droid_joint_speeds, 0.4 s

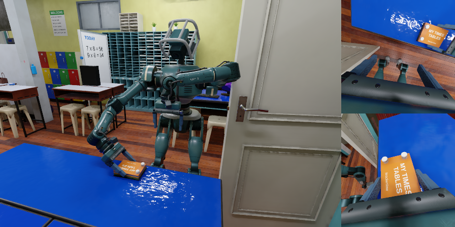R joints 55 31 -58 52 -69 70 -86, 577 -158 29, 4 77 -64, 100 -5 0, 90. L joints 108 12 -105 82 109 -82 66, 481 11 215, 0 0 -100, 0 -100 0, 110. Torso joints 347. Base. Camera 1198 167 540, -92 -19 -33, -20 98 1

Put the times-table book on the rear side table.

[0.04, 0.13, 0.00, 0.26, -0.01, 0.01, 0.20, 0.28, 0.00, 0.00, 0.00, 0.00, 0.00, 0.00, 0.00, 0.00, 0.000, 0.000, 0.000, 0.000]
